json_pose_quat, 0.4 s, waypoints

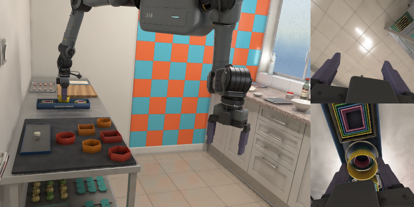R 62 -704 69, 0 -1 -100, -55 -84 0, 64. L 274 421 190, 0 0 -100, 0 -100 0, 94. Base. Camera 1080 726 524, -78 -57 -26, -61 79 9
{"right": {"position": [0.062, -0.704, 0.069], "rotation": [0.003, 0.958, -0.286, 0.003], "gripper": 0.064}, "left": {"position": [0.274, 0.421, 0.190], "rotation": [0.000, -1.000, 0.000, 0.000], "gripper": 0.094}, "base": [0.000, 0.000, 0.000]}

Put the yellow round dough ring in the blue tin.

{"right": {"position": [0.062, -0.704, 0.059], "gripper": 0.061}, "left": {"position": [0.273, 0.421, 0.190]}}
